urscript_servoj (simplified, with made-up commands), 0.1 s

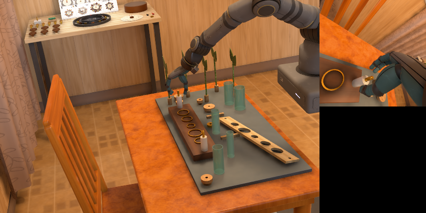R joints -23 53 -48 100 89 20 -57, 561 -149 111, -2 -4 -100, 91 -42 -1, 44, tips 13 11 104, 18 68 105, 4 68 106. Torso joints 572. Base. Camera 752 1483 845, -6 -90 -43, -99 12 -11
servoj([-0.3944, 0.9337, -0.8340, 1.7484, 1.5517, 0.3408, -0.9998])
rq_move(117)
set_thumb([0.013, 0.011, 0.104])
set_index([0.018, 0.068, 0.105])
set_middle([0.004, 0.068, 0.106])
set_torso([0.572])
set_base([0.000, 0.000, 0.0000])

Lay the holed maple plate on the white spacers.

servoj([-0.4384, 0.8905, -0.8985, 1.7627, 1.4325, 0.3797, -0.8910])
rq_move(116)
set_thumb([0.012, 0.011, 0.104])
set_middle([0.004, 0.067, 0.106])
set_base([0.000, 0.000, -0.0001])
